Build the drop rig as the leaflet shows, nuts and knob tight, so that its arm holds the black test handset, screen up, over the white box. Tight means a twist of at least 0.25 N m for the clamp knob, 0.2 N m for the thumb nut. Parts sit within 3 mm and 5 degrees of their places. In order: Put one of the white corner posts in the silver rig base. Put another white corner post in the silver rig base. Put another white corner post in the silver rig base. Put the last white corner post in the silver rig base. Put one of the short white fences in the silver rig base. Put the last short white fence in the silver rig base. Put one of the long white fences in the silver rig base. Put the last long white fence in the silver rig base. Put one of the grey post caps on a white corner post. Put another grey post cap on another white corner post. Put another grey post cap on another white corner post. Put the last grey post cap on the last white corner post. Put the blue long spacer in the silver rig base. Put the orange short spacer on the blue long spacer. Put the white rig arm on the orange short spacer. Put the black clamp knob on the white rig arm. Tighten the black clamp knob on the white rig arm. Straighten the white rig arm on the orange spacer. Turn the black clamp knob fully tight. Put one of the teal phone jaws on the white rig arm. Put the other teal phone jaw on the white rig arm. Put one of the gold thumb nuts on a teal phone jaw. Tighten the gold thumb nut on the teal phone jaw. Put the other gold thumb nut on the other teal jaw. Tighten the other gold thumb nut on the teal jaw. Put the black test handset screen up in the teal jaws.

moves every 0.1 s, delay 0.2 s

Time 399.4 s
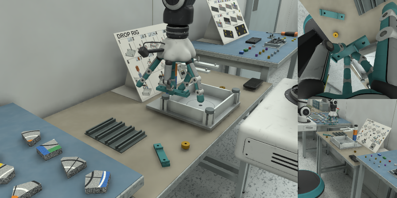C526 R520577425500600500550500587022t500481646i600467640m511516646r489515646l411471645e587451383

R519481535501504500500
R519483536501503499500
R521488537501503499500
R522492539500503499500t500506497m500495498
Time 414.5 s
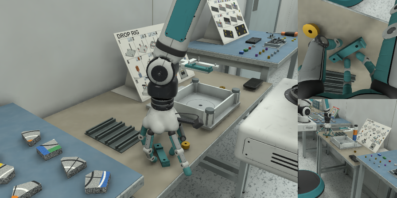C526 R509619401500600500403500476046t500469647i613463629m518525647r482525646l387463629e550463390

Rt500505500m497496500
Rt500505500m497496500r503496500
Rt500505500m497496500r503496500
R501500500t500505500m497496500r503496500
Rt500505500m497496500r503496500
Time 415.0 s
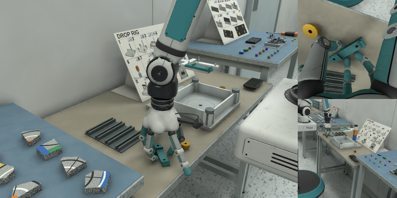C526 R509619401500600500403500476036t500475647i613463629m515521647r485521647l387463629e550463390

Rt500505500m497496500r503496500
Rt500505500m497496500r503496500
Rt500500499m500499500r503496500
Rt500503498i499500501m498497498r502498498
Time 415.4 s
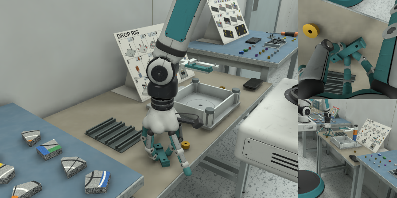C526 R509619401500600500403500476024t500481647i613463629m512517647r488517647l387463629e550463390

Rt500507496i496501503m497495497r503496497l503501503
Rt500508496i493503507l506502506
Ri494502505r502496498
Rt500507497i494502505l507502506
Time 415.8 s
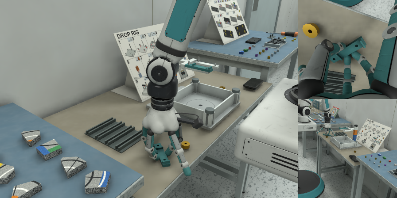C526 R509619401500600500403500476022t500481647i612463630m511515646r489516646l387463629e550463390

Ri494502505r502495498l506502505
Ri494502505l506502505
Ri494502504l505502504
R501498500
